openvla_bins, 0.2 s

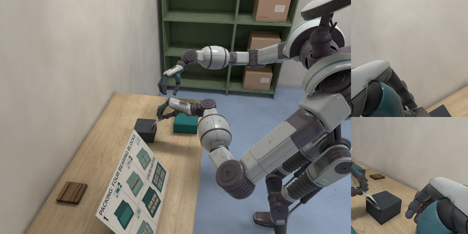R -34 -148 1597, -8 99 12, -92 -2 -40, 42, tips 22 27 153, 30 89 155, 5 90 154. L -70 -9 1424, -70 51 50, 70 61 37, 0, tips 22 -47 153, 30 -64 154, 6 -67 154. Base. Camera 1018, -1 -79 -61

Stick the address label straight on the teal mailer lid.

134 126 126 136 110 124 85 128 127 128 128 128 128 128 128 128 149 111 128 131 124 131 0 128 128 128 128 128 128 128 128 128 128 128 128
